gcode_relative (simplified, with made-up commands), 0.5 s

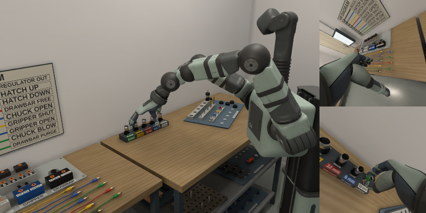R 530 -533 986, -2 1 -100, 53 -85 -2, 13, tips 13 25 104, 20 51 105, 5 51 105, -8 36 47. L 570 72 1155, 0 0 -100, -100 0 0, 81, tips 13 10 103, 18 -89 104, 3 -89 105, -11 -90 102. Base. Camera 508 998 1579, 1 -94 -35, -100 0 -3

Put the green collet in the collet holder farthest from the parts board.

T1 G91 G1 X119.0 Y76.7 Z1.7 A-0.1 B-0.1 C21.0 S0.4
